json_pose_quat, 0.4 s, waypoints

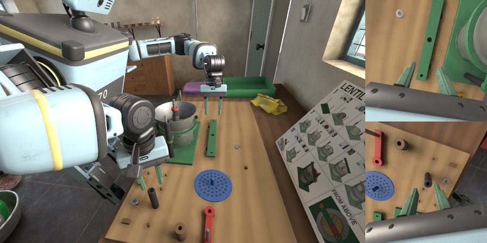R 388 -298 912, 0 0 -100, -87 -50 0, 36. L 531 108 903, 0 -26 -97, -100 0 -1, 48. Base. Camera 555 -554 1265, -21 83 -52, 98 20 -9
{"right": {"position": [0.388, -0.298, 0.912], "rotation": [0.001, -0.866, 0.500, 0.000], "gripper": 0.036}, "left": {"position": [0.531, 0.108, 0.903], "rotation": [0.091, 0.699, -0.703, 0.095], "gripper": 0.048}, "base": [0.000, 0.000, 0.000]}

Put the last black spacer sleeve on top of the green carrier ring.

{"right": {"position": [0.384, -0.307, 0.908], "rotation": [-0.001, -0.866, 0.500, -0.002]}, "left": {"position": [0.532, 0.108, 0.903]}}
